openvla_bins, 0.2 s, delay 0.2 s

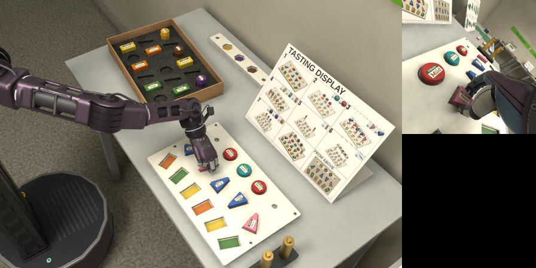R 22 96 1324, -1 64 77, 54 65 -53, 24, tips 13 21 104, 20 59 106, 5 55 105, -8 36 47, -18 35 43. Base. Camera 1119, 0 -62 -78

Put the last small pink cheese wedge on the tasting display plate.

126 109 114 128 124 123 214 128 115 128 128 140 128 128 142 128 128 126 131 128 127 130 128 128 128
